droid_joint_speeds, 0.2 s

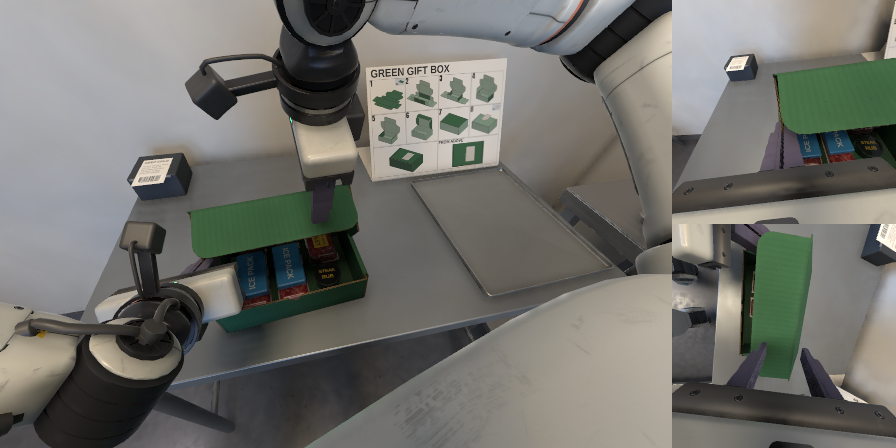R joints 111 38 -86 121 94 -98 4, 419 -143 237, 32 -7 -94, 92 -20 33, 61. L joints 125 7 -131 136 38 -71 138, 451 34 138, 79 -16 -59, -18 -98 1, 2. Torso joints 373. Base. Head -27 47. Camera 141 -36 492, 61 -31 -73, -46 -89 0

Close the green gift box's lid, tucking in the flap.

[-0.14, 0.02, -0.09, 0.09, -0.18, 0.10, 0.05, 0.52, 0.00, 0.00, 0.00, -0.01, 0.01, 0.00, -0.01, 1.00, 0.000, 0.000, 0.000, 0.00, 0.00, 0.00]
